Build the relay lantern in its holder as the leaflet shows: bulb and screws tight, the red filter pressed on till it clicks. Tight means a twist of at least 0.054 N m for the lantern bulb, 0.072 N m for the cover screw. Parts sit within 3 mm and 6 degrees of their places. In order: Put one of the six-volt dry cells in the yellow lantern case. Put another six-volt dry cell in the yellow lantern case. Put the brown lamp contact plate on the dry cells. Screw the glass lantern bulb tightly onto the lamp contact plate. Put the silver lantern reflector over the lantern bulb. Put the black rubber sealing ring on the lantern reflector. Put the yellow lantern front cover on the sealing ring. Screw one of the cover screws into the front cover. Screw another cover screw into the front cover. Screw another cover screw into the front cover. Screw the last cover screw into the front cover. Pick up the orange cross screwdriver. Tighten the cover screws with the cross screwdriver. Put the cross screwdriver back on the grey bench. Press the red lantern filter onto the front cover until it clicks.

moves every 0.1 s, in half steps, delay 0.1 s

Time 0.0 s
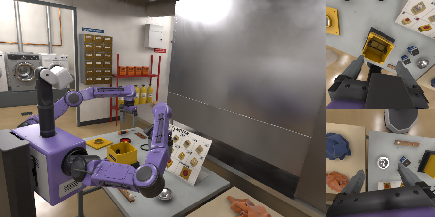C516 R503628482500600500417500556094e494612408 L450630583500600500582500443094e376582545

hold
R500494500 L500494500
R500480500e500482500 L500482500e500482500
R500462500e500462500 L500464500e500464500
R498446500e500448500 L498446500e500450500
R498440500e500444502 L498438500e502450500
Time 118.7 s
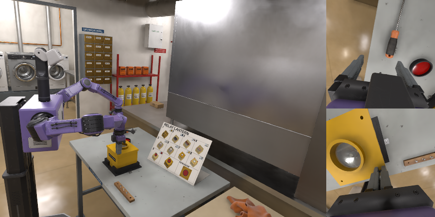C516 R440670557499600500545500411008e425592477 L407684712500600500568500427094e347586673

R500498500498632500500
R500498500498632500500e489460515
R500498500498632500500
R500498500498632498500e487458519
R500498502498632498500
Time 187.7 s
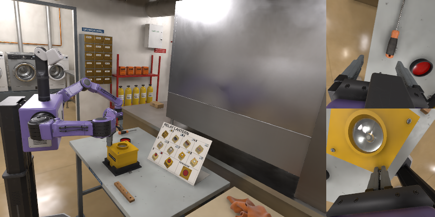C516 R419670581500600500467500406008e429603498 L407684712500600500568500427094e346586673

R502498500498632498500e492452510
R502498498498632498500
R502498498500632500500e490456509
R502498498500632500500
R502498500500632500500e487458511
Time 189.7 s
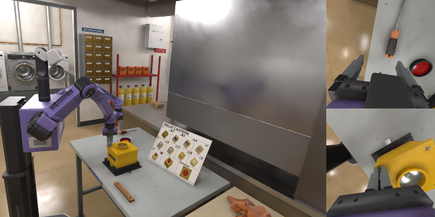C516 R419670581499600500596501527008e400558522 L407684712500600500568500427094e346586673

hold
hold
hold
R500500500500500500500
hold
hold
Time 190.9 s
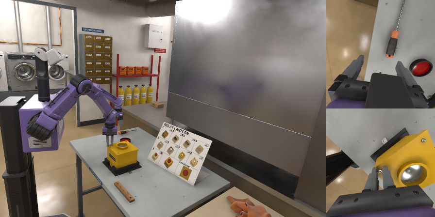C516 R420669581500600500596500527017e396557525 L407684712500600500568500427094e346586673

R500500498500370500500
R500500500500368500500e558534457
R500500500500368500500
R500500500500368500500
R500500500500368500500e550542462
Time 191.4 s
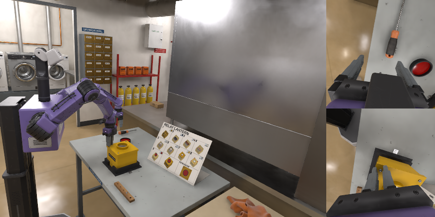C516 R420669581500600500529500596017e408563516 L407684712500600500568500427094e346586673

R500500500500368500500
R500500500500370502500e546550466
R500500498500370500500
R500500500500368500500e535552472
R500500500500368500500
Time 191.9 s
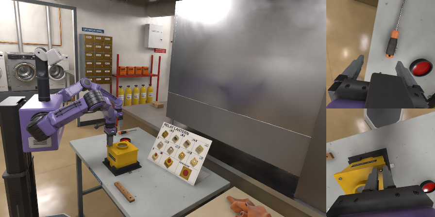C516 R420669581500600500433500575017e418573508 L407684712500600500568500427094e346586673

R500502500500368500500e531554476
R500500498500368500500
R500502498500368500500e525554479
R500500500500368500500
R498500500500370500500e519554485
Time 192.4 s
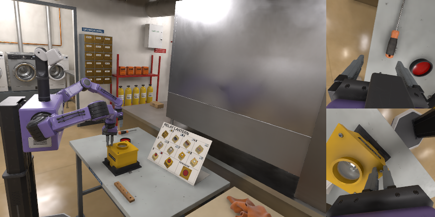C516 R420669581500600500402500481017e424584502 L407684712500600500568500427094e346586673

R500500500500368500500
R498502500500368500500
R500500500500368500500e510544493
R500500500500368500500
R500500500500368500500e508548492
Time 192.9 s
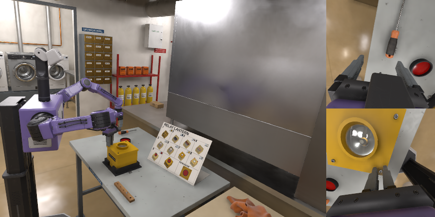C516 R420669581500600500465500406017e427594500 L407684712500600500568500427094e346586673

R500500498500368500500
R498500498500368502500e506550492
R500500500502368502500
R500502500502368500500e504552494
R500502500502368500500
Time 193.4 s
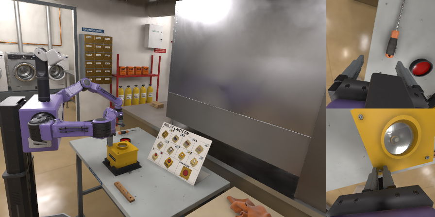C516 R420669581500600500562500421017e429605498 L407684712500600500568500427094e346586673

R500500500500368500500e500544496
R500500500500368500500
R500500500500368500500e498542498
R500500500500372500500
R498500500500390500500e496540500
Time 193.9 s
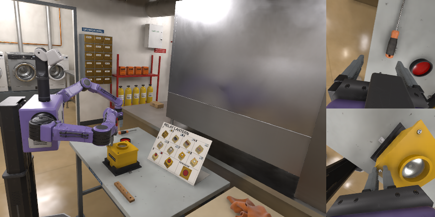C516 R420669581500600500599500512017e429614497 L407684712500600500568500427094e346586673

R500500500500408500500
R498500500500420502500e494542500
R500500500500438500500e488562505
R500502500500462500500
hold
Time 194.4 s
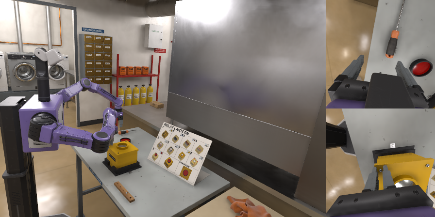C516 R420669581500600500571500570017e428624498 L407684712500600500568500427094e346586673

Re496514504
R498500500
hold
hold
R500500498500504500483
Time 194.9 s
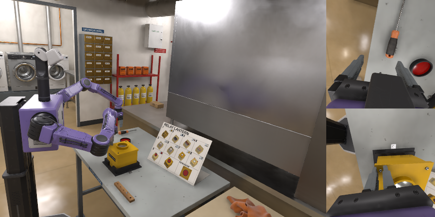C516 R420669581500600500569500573017e426629498 L407684712500600500568500427094e346586673

R500500498500514500500
R500500500500552500500
R500498500500592500500e508468496
R500498500500620500500
R500498500500630500500e508460496
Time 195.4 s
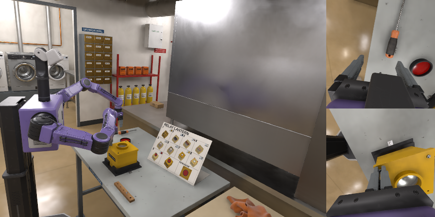C516 R420669581500600500590500543008e427625498 L407684712500600500568500427094e346586673

R500498500500632500500
R502498500500632498500e506458496
R502498500498632498500
R502498500498632498500e502462502
R502498500498632500500
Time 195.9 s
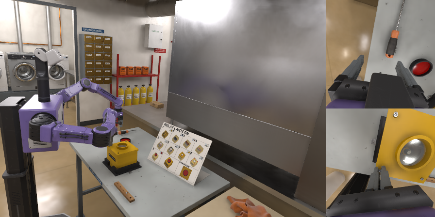C516 R419669581500600500584500446008e429616497 L407684712500600500568500427094e346587673

R502498500500632498500
R502498498500634498500e500456502
R504498498498634498500
R504498498498632500500e498460504
R504498498498632500500
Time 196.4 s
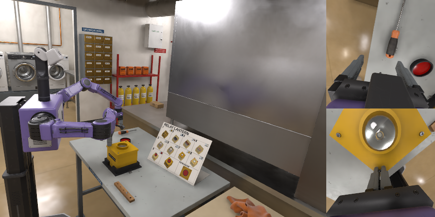C516 R419670581500600500497500400008e429607498 L407684712500600500568500427094e346586673

R504498498500632498500e496458504
R502498498500632498500
R502498498498632498500e492454508
R502498498498632500500
R502498498498632500500e487452511
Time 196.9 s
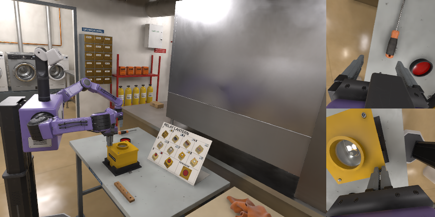C516 R419670581500600500413500451008e428597499 L407684712500600500568500427094e346586673

R502496498500632500500
R500496498500632498500e485452513
R500496498498632498500
R500496498498632500500e481452517
R500496498500632500500
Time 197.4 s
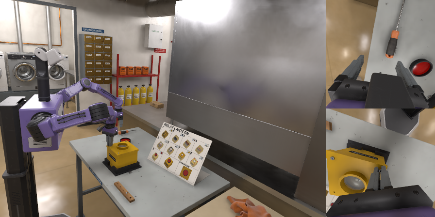C516 R420670581500600500413500549008e425586502 L407684712500600500568500427094e346586673

R500496500500632500500e475452519
R500496500500632500500
R500496500498632500500e469452524
R500496500498632500500
R500496500498632498500e463452528
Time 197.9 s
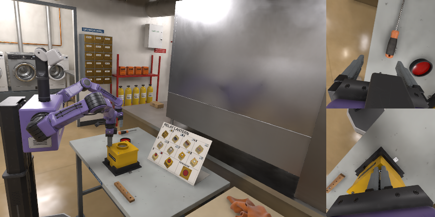C516 R420670581499600500497500600008e419575507 L407684712500600500568500427094e346586673

R500496500500632498500
R498496500500632498500
R498496502500630500500e427438554
R498496502500630500500e404436571
R500494502500624498500e394444577
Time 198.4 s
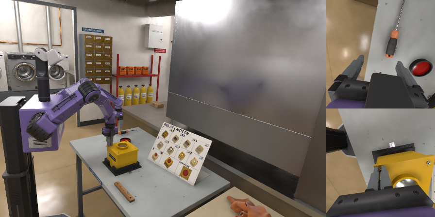C516 R420670581499600500584501555008e409564515 L407684712500600500568500427094e346586673

R502494502498586496500
R502494500498544496500
R502494500500512498500
hold
hold
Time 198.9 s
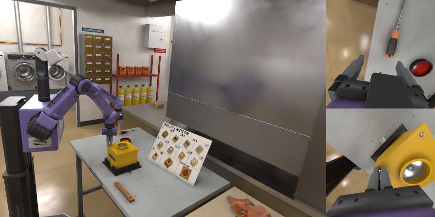C516 R419670581500600499600500508008e394557526 L407684712500600500568500427094e346586673

R502496500500494500515
R502496500500484500509
R500496500500446500500
R500500500500406500500
R500500498500378500500
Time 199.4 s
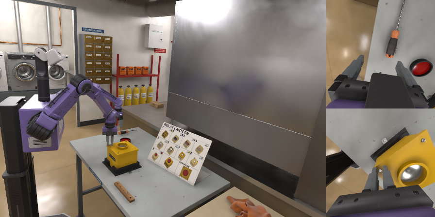C516 R420669581500600500596500527017e396557525 L407684712500600500568500427094e346586673

R500500498500368500500e556526459
R500500498500366500500
R500500500500366500500
R500500500500368500500e552540461
R500500500500368502500
